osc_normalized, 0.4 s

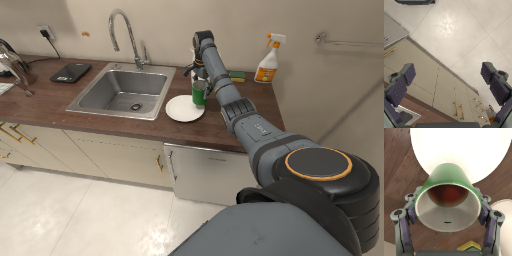R 598 -457 103, 0 0 -100, 100 -8 0, 76. L 403 336 256, 0 0 -100, 0 100 0, 106. Camera 118 -47 574, 52 -39 -76, -60 -80 0

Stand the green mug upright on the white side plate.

[0.084, 0.174, -0.002, -0.001, 0.002, -0.053, -0.19, -0.001, 0.002, 0.000, 0.000, 0.000, 0.000, -1.00]
